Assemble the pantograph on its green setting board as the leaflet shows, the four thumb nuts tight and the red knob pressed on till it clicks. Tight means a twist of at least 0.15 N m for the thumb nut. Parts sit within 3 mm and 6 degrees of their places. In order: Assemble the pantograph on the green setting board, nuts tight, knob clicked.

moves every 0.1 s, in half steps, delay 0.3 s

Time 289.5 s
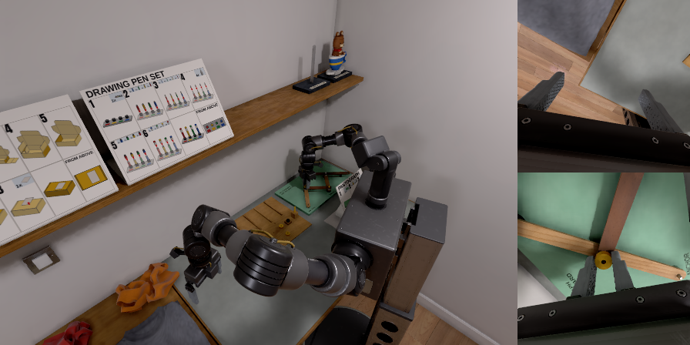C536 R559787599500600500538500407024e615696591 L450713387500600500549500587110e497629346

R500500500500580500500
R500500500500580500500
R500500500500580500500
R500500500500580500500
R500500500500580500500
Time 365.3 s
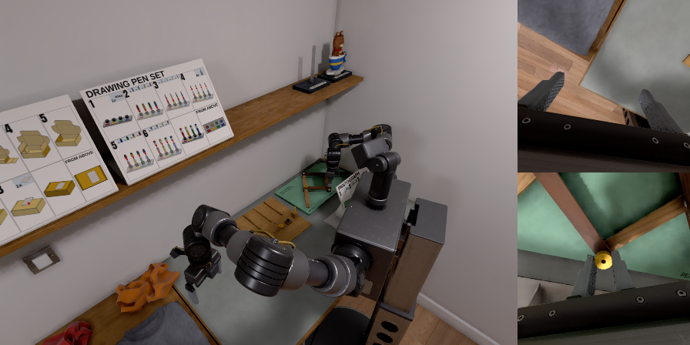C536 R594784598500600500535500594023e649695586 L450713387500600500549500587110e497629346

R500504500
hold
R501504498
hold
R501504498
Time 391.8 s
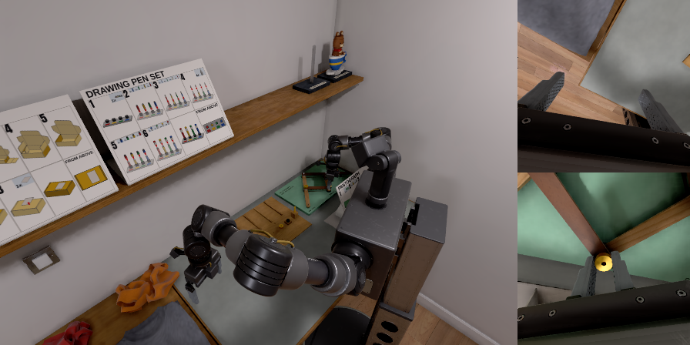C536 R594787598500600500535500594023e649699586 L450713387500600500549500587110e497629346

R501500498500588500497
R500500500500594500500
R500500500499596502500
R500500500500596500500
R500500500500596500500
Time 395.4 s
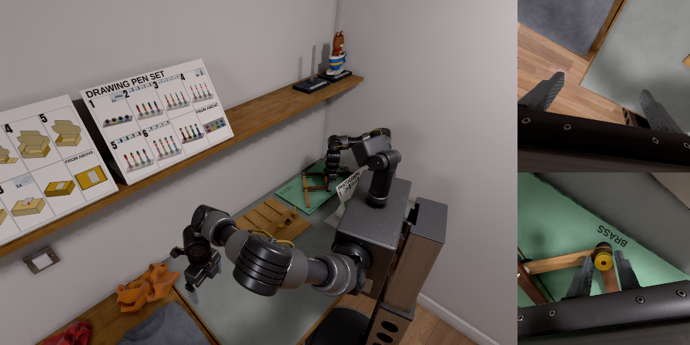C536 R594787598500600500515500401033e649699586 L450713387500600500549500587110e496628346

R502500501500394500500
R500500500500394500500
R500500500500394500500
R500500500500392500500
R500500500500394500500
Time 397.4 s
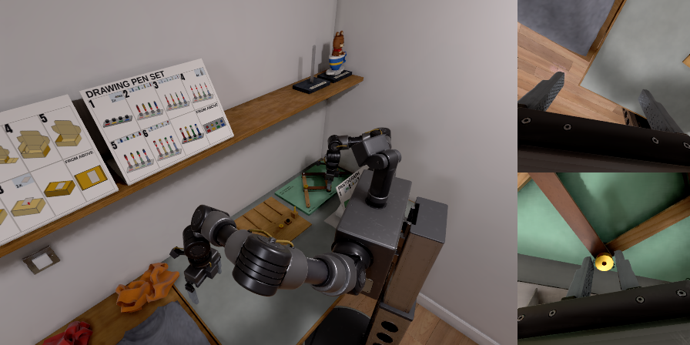C536 R594787598500600500534500594030e649699586 L450713387500600500549500587110e496628346

R500500500500500500497
R500500500500500500497
R500500500500500500497
hold
R500500500500500500497
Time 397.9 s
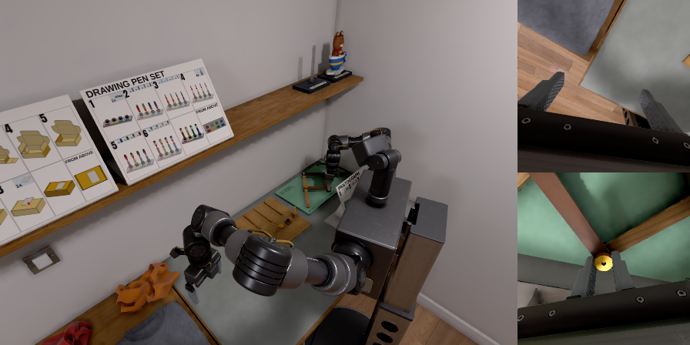C536 R594787598500600500534500594023e649699586 L450713387500600500549500587110e496628346

R500500500500500500497
R500500500500500500497
R500500500500500500497
R500500500500500500497
R500500500500500500497
R500500500500500500497
R500500500500510500497
R500500500500528500497
R500500500500552500497
R500500500500574500497
R500500500500588500497
R501500498502594501497
R501500498502596501497
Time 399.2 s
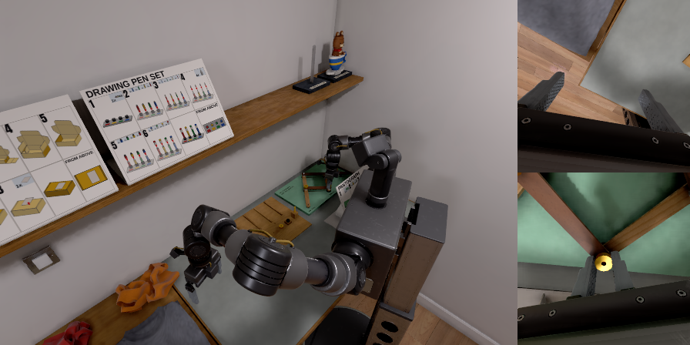C536 R594787598500600500555500583023e649699586 L450713387500600500549500587110e496628346

R501500498500596500497
R500500500498596499500
R500500500498596499497
R500500500500596500500
R501500498500596500497
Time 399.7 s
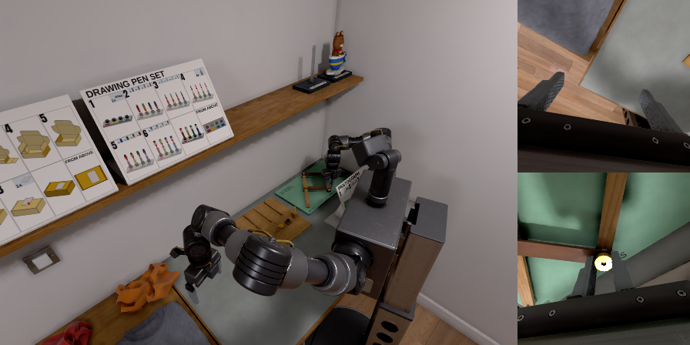C536 R594787598500600500598500519023e649699585 L450713387500600500549500587110e496628346

R501500498500596500497
R501500498500594500497
R501500498500594500500
R501500498500596500500
R501500498498598499497
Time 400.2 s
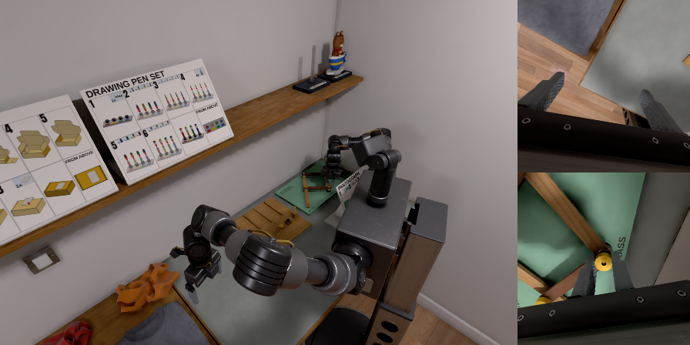C536 R594787598500600500582500442023e649700585 L450713387500600500549500587110e496628346

R500500500498596499500
R500500500498596499500e496494503
R500500500500596500500
R500500500500586500500
R500500500500568500500
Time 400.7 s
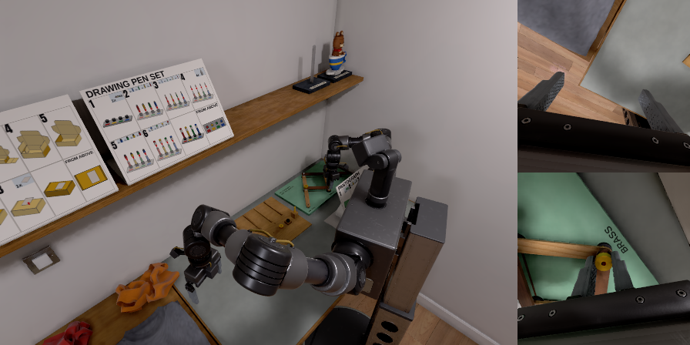C536 R594787598500600500515500401023e649700585 L450713387500600500549500587110e496628346

R500500500500546500497
R500500500500522500497
R500500500500506500497
R500500500500500500497
R500500500500500500497
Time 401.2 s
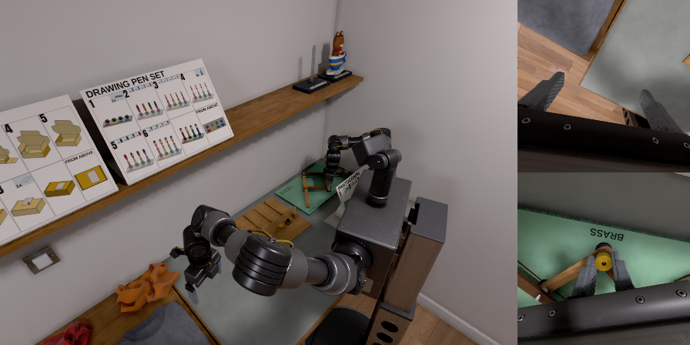C536 R594787598500600500458500409023e649699585 L450713387500600500549500587110e496628345

R500500500500500500497
R500500500500500500497
R500500500500500500497
R500500500500500500497
R500500500500500500497
R500500500500500500497
R500500500500500500510
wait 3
R501500498500488500500
R501500498500470500500
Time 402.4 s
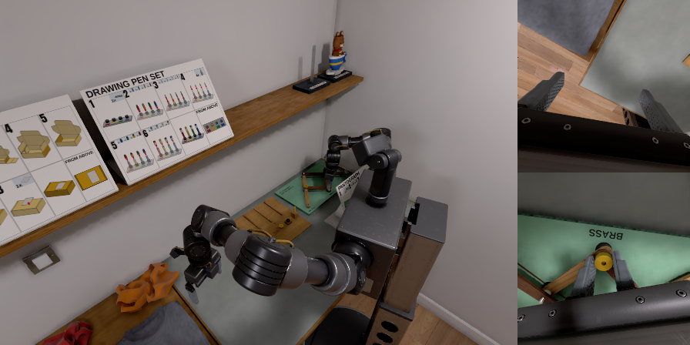C536 R594787598500600500457500410033e649699585 L450713387500600500549500587110e496628345

R500498500500444500500
R500498500500418500500
R500498500500400500500
R500500500500394500500
R500500500500394500500
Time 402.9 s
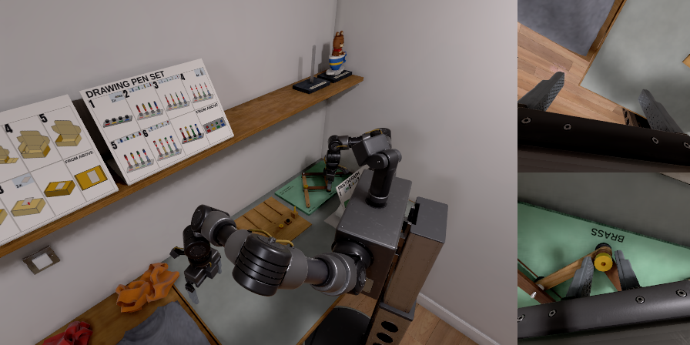C536 R594787598500600500481500402033e649699585 L450713387500600500549500587110e496628345

R500500500500394500500
R500500500500392500500
R500500500500394500500
R500500500500394500500
R500500500500394500500
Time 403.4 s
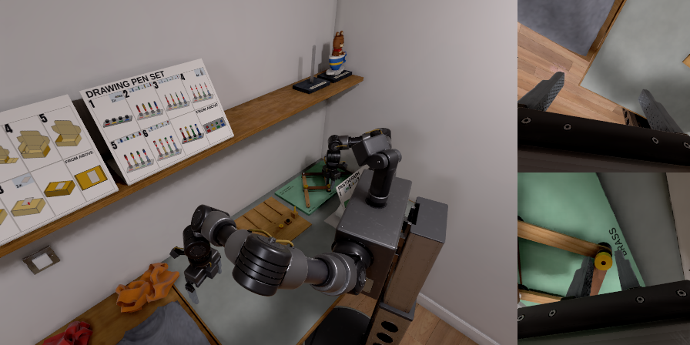C536 R594787598500600500564500423033e649700585 L450713387500600500549500587110e496628345

R500500500500394500500
R500500500500394500500
R500500500502394501500
R500500500502392501500
R501500498500394500500
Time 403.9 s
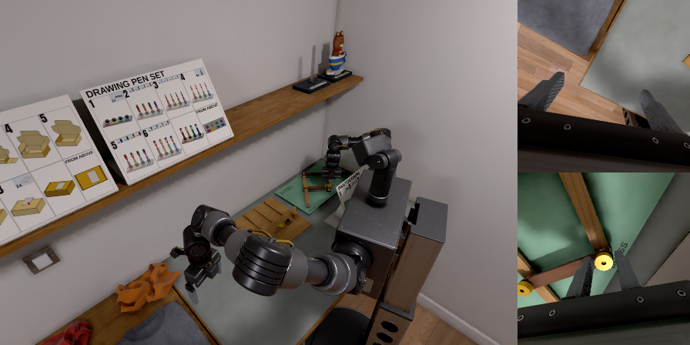C536 R594787598500600500600500502033e649700585 L450713387500600500549500587110e496628345

R500500500500394500500
R500500500500404500500
R500500500500422500500
R500500500500450500500
R500500500500476500500
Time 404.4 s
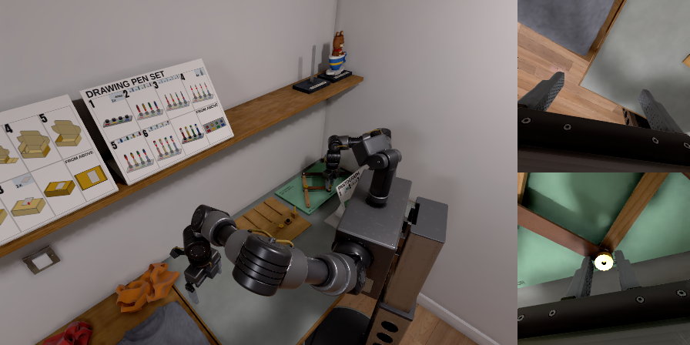C536 R594787598500600500561500579033e649700585 L450713387500600500549500587110e496628345

hold
hold
R500498500500500500497
hold
hold
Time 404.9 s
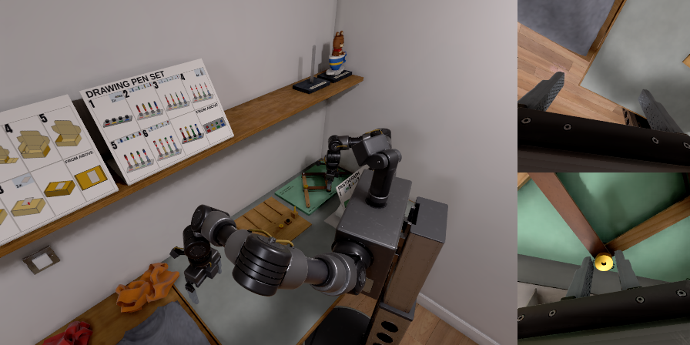C536 R594787598500600500534500594033e649700585 L450713387500600500549500587110e496628345

R500500500500500500497
hold
R500500500500500500497
hold
R501500498500500500497
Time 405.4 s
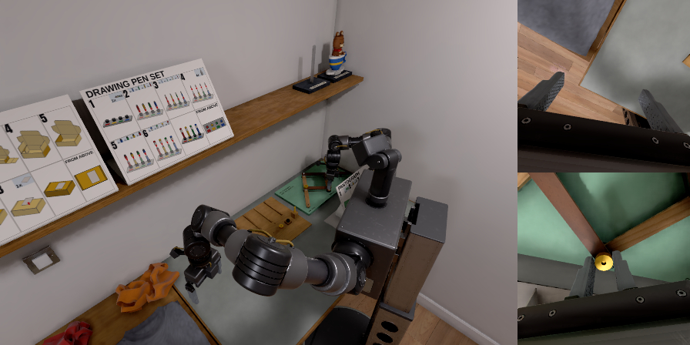C536 R594787598500600500534500594027e649700585 L450713387500600500549500587110e496628345

hold
R500500500500500500497
R500500500500500500497e498494504
R500500500500500500497
R500500500500500500497
R501500498498502499497
R500500500500500500497
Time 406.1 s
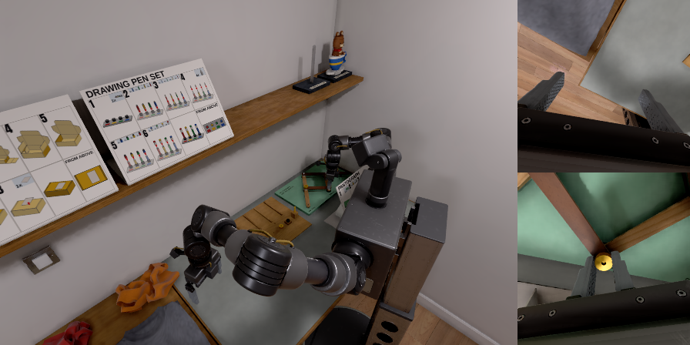C536 R594787598500600501534499594023e649699585 L450713387500600500549500587110e496628346

R500500500500504500497
R500500500500518500497
R500500500500538500497
R500500500500562500497
R500500500500582500497
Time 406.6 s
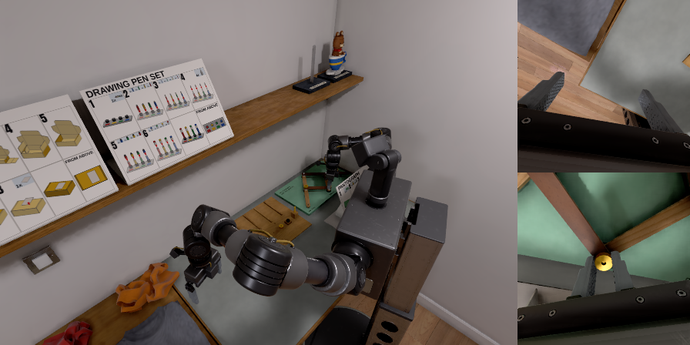C536 R594787598500600500539500592023e649699585 L450713387500600500549500587110e496628346

R500500500500594500497
R500500500500596500497
R501500498500596500497
R501500498500596500497
R501500498500596500497
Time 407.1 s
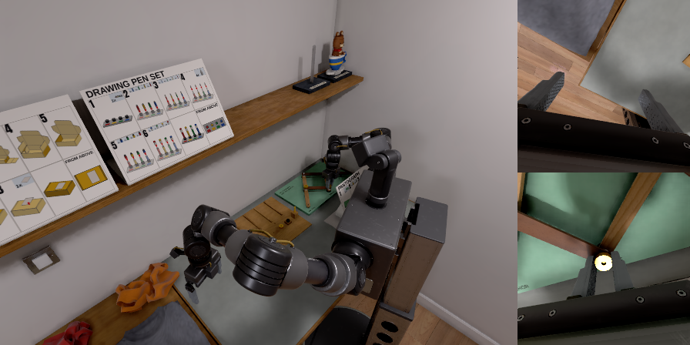C536 R594787598500600500587500549023e649699585 L450713387500600500549500587110e496628346

R501500498500596500500
R500500500500596500500
R500500500500596500497
R498500499500596500497
R498500499500596500497
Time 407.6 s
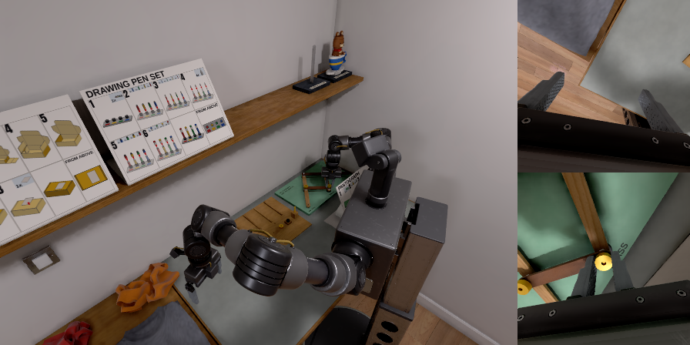C536 R594787598500600501596500471023e649700585 L450713387500600500549500587110e496628346

R498500499500594500500
R498500499500596500500
R498500499500596500500e499494502
R499502497499596502500
R499502497499594502500
